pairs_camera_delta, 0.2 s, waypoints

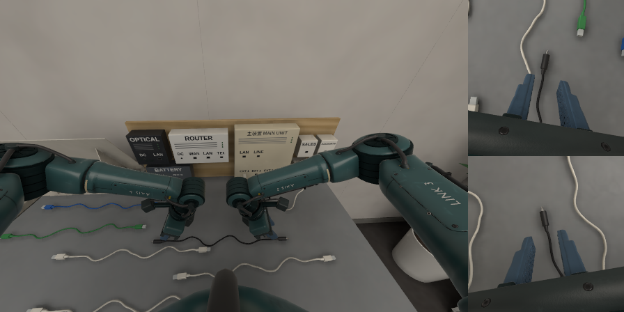R 119 232 494, 52 68 52, 2 60 -80, 31. L -211 233 490, -52 69 50, -2 -60 80, 31. Base. Camera 1334, 0 -80 -60

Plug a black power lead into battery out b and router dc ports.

R: position x=+12 y=+14 z=+12 rotation rx=-0.1 ry=+0.5 rz=+0.3 | L: position x=-14 y=+15 z=+10 rotation rx=-0.1 ry=-0.5 rz=-0.3 | base forward=+0 left=+0 turn_left=+0.0
